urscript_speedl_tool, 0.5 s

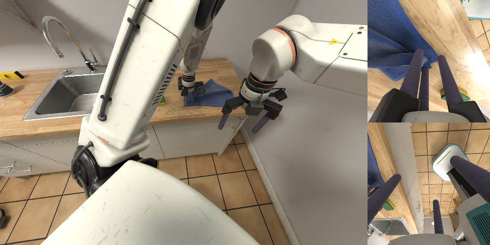R 190 361 256, 0 100 0, 79 0 -62, 116. L 24 535 529, 0 100 -1, -37 0 -93, 38. Camera 1473, 0 82 57, 100 0 0

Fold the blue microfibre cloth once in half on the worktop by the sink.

speedl(in_tool([0.000, 0.000, 0.000, 0.00, 0.00, 0.00]), a=5) # right
rq_move(0) # right
speedl(in_tool([-0.028, 0.040, 0.001, 0.00, 0.00, 0.00]), a=5) # left
rq_move(171) # left
